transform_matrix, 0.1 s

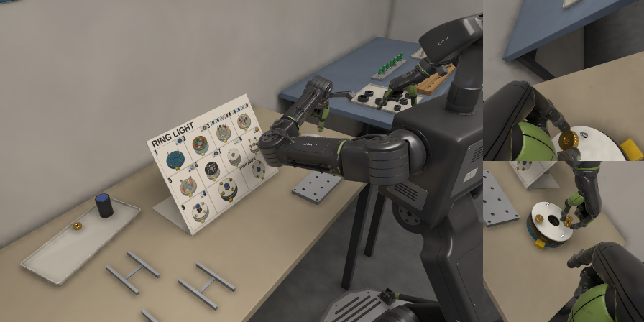R 328 -231 1040, 0 2 -100, 71 71 1, 72, tips 15 -12 123, 15 105 124, 7 44 75, -10 40 67, -21 39 59. L 504 -48 948, 0 0 -100, -69 73 1, 10, tips 15 -28 124, 15 -62 126, 7 -44 65, -10 -42 58, -22 -41 53. Base. Camera -370 865 1614, 70 -45 -55, -55 -84 -2
right matrix: -0.707 0.707 -0.003 0.328 0.707 0.707 0.017 -0.231 0.014 0.010 -1.000 1.040; gripper: 0.072; thumb: 0.015 -0.012 0.123; index: 0.015 0.105 0.124; middle: 0.007 0.044 0.075; ring: -0.010 0.040 0.067; little: -0.021 0.039 0.059
left matrix: -0.728 -0.686 -0.004 0.504 -0.686 0.728 0.004 -0.048 0.000 0.006 -1.000 0.948; gripper: 0.010; thumb: 0.015 -0.028 0.124; index: 0.015 -0.062 0.126; middle: 0.007 -0.044 0.065; ring: -0.010 -0.042 0.058; little: -0.022 -0.041 0.053
base: 0.000 0.000 0.000

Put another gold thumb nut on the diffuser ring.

right matrix: -0.707 0.707 -0.002 0.328 0.707 0.707 0.015 -0.231 0.012 0.009 -1.000 1.040; thumb: 0.016 -0.012 0.123; index: 0.015 0.106 0.124
left matrix: -0.727 -0.687 0.002 0.510 -0.687 0.727 0.000 -0.060 -0.002 -0.001 -1.000 0.937; gripper: 0.000; thumb: 0.015 -0.036 0.122; index: 0.016 -0.054 0.124; ring: -0.010 -0.041 0.058; little: -0.021 -0.041 0.053
